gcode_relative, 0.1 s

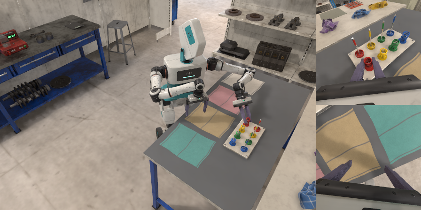R 438 -52 921, 0 0 -100, 0 -100 0, 128. L 602 285 894, 73 5 -68, 7 -100 0, 28. Base. Camera 1481 -597 2052, -72 18 -67, 26 97 -2

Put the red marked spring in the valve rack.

T2 G91 G1 X0.0 Y0.3 Z-3.7 A0.0 B0.0 C0.0 S20.5
